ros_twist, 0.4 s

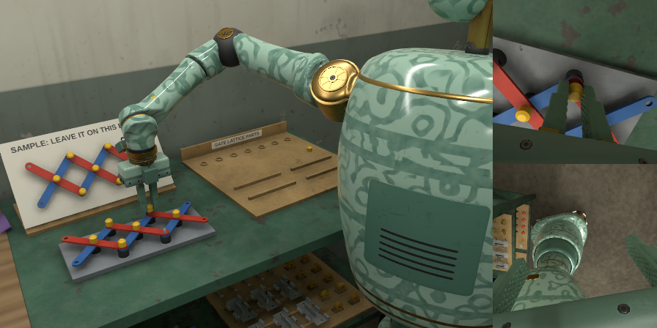R 344 -201 332, 0 0 -100, 0 -100 0, 110. L -134 631 61, 0 0 -100, 93 -37 0, 15. Base. Camera -804 -140 628, 74 53 -42, 57 -82 -3

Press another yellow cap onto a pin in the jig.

right_twist: {linear: {x: 0.000, y: 0.000, z: 0.000}, angular: {x: 0.00, y: 0.00, z: 0.00}}
right_gripper: {position: 0.110}
left_twist: {linear: {x: 0.000, y: 0.000, z: -0.017}, angular: {x: 0.00, y: 0.00, z: 0.00}}
left_gripper: {position: 0.000}
cmd_vel: {linear: {x: 0.000, y: 0.000}, angular: {z: 0.000}}
